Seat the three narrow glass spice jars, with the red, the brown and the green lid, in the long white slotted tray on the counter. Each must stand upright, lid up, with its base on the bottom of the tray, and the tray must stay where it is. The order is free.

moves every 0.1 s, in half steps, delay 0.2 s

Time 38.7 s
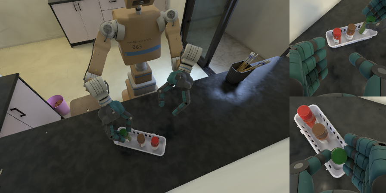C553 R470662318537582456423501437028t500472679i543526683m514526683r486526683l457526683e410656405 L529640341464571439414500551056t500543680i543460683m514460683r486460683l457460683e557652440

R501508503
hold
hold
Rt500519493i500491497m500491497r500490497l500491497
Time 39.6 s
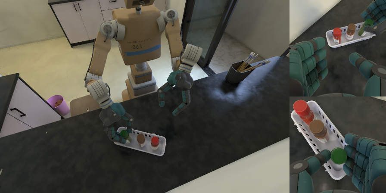C553 R470665318537582456423501437033t500469679i543528683m514528683r486528683l457528683e411658406 L529640341464571439414500551056t500543680i543460683m514460683r486460683l457460683e557652440

Rt500494500i500506500m500507500r500507500l500506500
R499494504t500486501i500511500m500514500r500514500l500511500
R498480506i500510500m500511500r500512500l500510500
R497460509t500491501m500507500r500507500
R493436514
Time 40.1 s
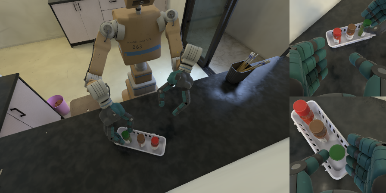C553 R469664318537582456423501437051t500461680i543538684m514538684r486538684l457538684e410657405 L529640341464571439414500551056t500543680i543460683m514460683r486460683l457460683e557652440

R486420523t500499500
R469418540
R455426556
R442444569
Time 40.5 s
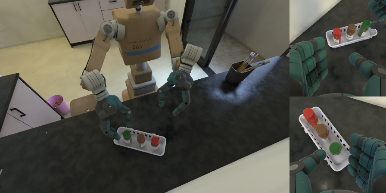C553 R465649323536582455422500437057t500457680i543540684m514540684r486540684l457540684e404649403 L529640341464571439414500551056t500543680i543460683m514460683r486460683l457460683e557652440

R438462576
R438474576
R442482569
R459486551
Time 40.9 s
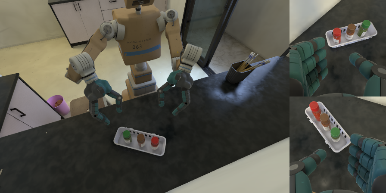C553 R452640339536582455422500437057t500457680i543540684m514540684r486540684l457540684e381638411 L528640341464571439414500551056t500543680i543460683m514460683r486460683l457460683e557652440

R472490537
R487494519
R496496507
hold
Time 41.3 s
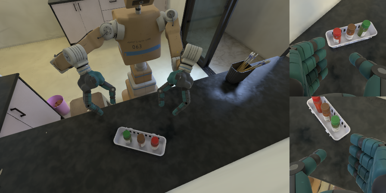C553 R446639347536582456423500437057t500457680i543540684m514540684r486540684l457540684e367628420 L529640341464571439414500551056t500543680i543460683m514460683r486460683l457460683e558652440

hold
R501494504498500499500
hold
R499496504
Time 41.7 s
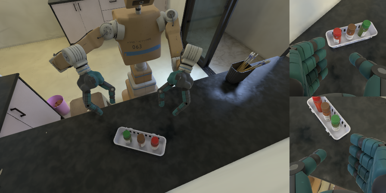C553 R446639347537582456423500437057t500457680i543540684m514540684r486540684l457540684e367628420 L529640341464571439414500551056t500543680i543460683m514460683r486460683l457460683e557652439

L501498503
hold
R501496504
hold
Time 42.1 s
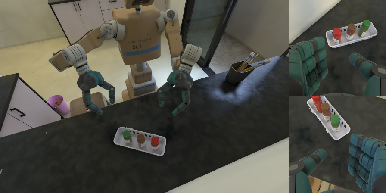C553 R446639347537582456423500437057t500457680i543540684m514540684r486540684l457540684e367627421 L529640341464571439414500551056t500543680i543460683m514460683r486460683l457460683e557652440

hold
hold
hold
hold
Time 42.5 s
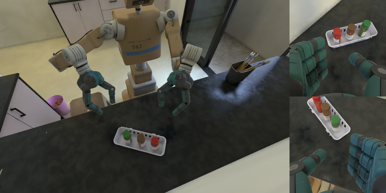C553 R446639347537582456423500437057t500457680i543540684m514540684r486540684l457540684e367627421 L529640341464571439414500551056t500543680i543460683m514460683r486460683l457460683e557652440

hold
hold
hold
hold
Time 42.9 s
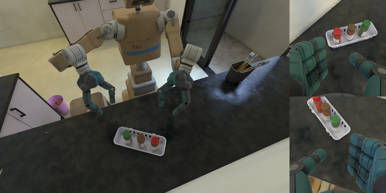C553 R446639347537582456423500437057t500457680i543540684m514540684r486540684l457540684e367627421 L529640341464571439414500551056t500543680i543460683m514460683r486460683l457460683e557652440

done
